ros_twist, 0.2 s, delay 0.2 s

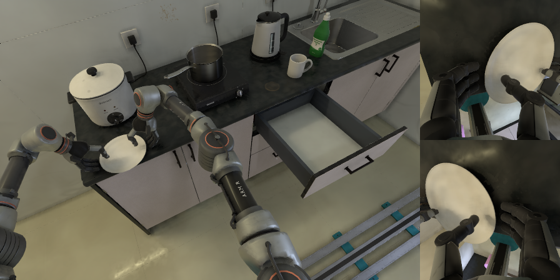R 759 -103 882, 3 37 -93, 1 -93 -37, 40, tips 0 -30 145, 23 28 146, 0 28 146, -23 28 146. L 759 82 881, 3 -38 -93, -1 -93 38, 40, tips 0 30 145, 23 -28 147, 0 -28 147, -23 -28 146. Base. Camera 93 -172 1605, 58 -20 -79, -44 -89 -9

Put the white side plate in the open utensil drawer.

right_twist: {linear: {x: 0.001, y: 0.013, z: -0.007}, angular: {x: 0.00, y: 0.00, z: 0.00}}
right_gripper: {position: 0.041}
right_thumb: {thumb_x: 0.000, thumb_y: 0.000, thumb_z: 0.000}
right_index: {index_x: 0.000, index_y: 0.000, index_z: 0.000}
right_middle: {middle_x: 0.000, middle_y: 0.000, middle_z: 0.000}
right_ring: {ring_x: 0.000, ring_y: 0.000, ring_z: 0.000}
left_twist: {linear: {x: 0.001, y: -0.011, z: -0.005}, angular: {x: 0.00, y: 0.00, z: 0.00}}
left_gripper: {position: 0.041}
left_thumb: {thumb_x: 0.000, thumb_y: 0.000, thumb_z: 0.000}
left_index: {index_x: 0.000, index_y: 0.000, index_z: 0.000}
left_middle: {middle_x: 0.000, middle_y: 0.000, middle_z: 0.000}
left_ring: {ring_x: 0.000, ring_y: 0.000, ring_z: 0.000}
cmd_vel: {linear: {x: 0.000, y: 0.000}, angular: {z: 0.00}}
